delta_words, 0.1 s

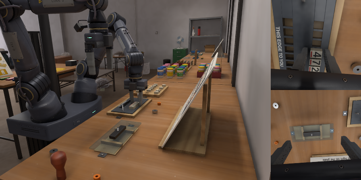R -124 106 708, 0 100 0, 37 0 93, 110. L -8 331 979, 0 100 0, 92 0 -38, 36. Base. Camera 361, -1 26 97, 100 4 0

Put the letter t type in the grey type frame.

R tipaway 0 L right 1 up 13 B500500500
